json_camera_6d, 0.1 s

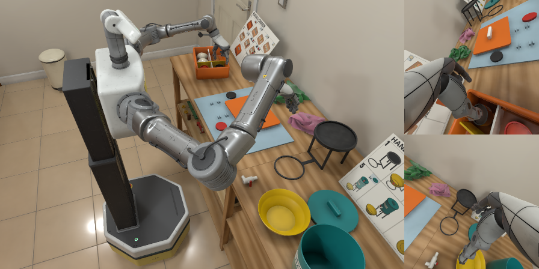R 260 -89 1028, -1 70 72, 96 -20 20, 104, tips 9 -10 133, 25 112 135, 7 113 135, -11 113 131. L 113 -453 1742, 0 69 72, -81 -42 40, 47, tips 11 -7 134, 16 -94 136, 7 -47 80, -11 -44 71. Base. Camera 1919, 0 -69 -72
{"right": {"position": [0.260, -0.089, 1.028], "rotation": [-0.280, -0.691, 0.666, 0.960, -0.197, 0.199], "gripper": 0.104, "thumb": [0.009, -0.010, 0.133], "index": [0.025, 0.112, 0.135], "middle": [0.007, 0.113, 0.135], "ring": [-0.011, 0.113, 0.131]}, "left": {"position": [0.113, -0.453, 1.742], "rotation": [-0.583, 0.583, -0.566, -0.813, -0.421, 0.403], "gripper": 0.047, "thumb": [0.011, -0.007, 0.134], "index": [0.016, -0.094, 0.136], "middle": [0.007, -0.047, 0.080], "ring": [-0.011, -0.044, 0.071]}, "base": [0.000, 0.000, 0.000]}

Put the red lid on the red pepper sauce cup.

{"right": {"position": [0.260, -0.089, 1.028], "rotation": [-0.280, -0.692, 0.666, 0.960, -0.198, 0.198], "gripper": 0.104, "thumb": [0.009, -0.010, 0.133], "index": [0.025, 0.112, 0.135], "middle": [0.007, 0.113, 0.135], "ring": [-0.011, 0.113, 0.131]}, "left": {"position": [0.113, -0.417, 1.708], "rotation": [-0.684, 0.522, -0.509, -0.730, -0.494, 0.473], "gripper": 0.047, "thumb": [0.011, -0.007, 0.134], "index": [0.016, -0.095, 0.136], "middle": [0.007, -0.047, 0.080], "ring": [-0.011, -0.044, 0.071]}, "base": [0.000, 0.000, 0.000]}
